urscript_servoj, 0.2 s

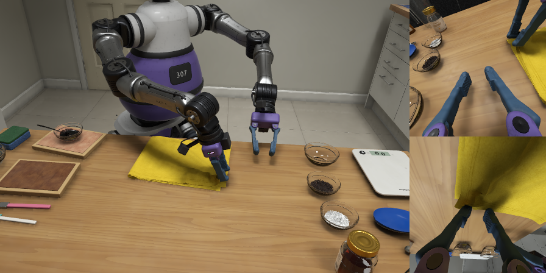R joints 81 23 -71 36 85 -78 -30, 715 -270 781, 18 25 -95, -66 75 7, 25. L joints 83 -2 -102 44 -83 17 -3, 730 -113 797, 59 -63 -50, -73 -68 0, 30. Torso joints 84. Camera 1231 -802 1356, -64 56 -53, 65 76 2
servoj([1.4069, 0.3933, -1.2455, 0.6274, 1.4860, -1.3651, -0.5221]) # right
rq_move(191) # right
servoj([1.4474, -0.0331, -1.7885, 0.7657, -1.4527, 0.2918, -0.0595]) # left
rq_move(180) # left
set_torso([0.084])

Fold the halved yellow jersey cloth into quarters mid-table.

servoj([1.4072, 0.4211, -1.2645, 0.6761, 1.5016, -1.3630, -0.4980]) # right
servoj([1.4514, -0.0313, -1.7898, 0.7696, -1.4537, 0.2932, -0.0545]) # left
set_torso([0.082])
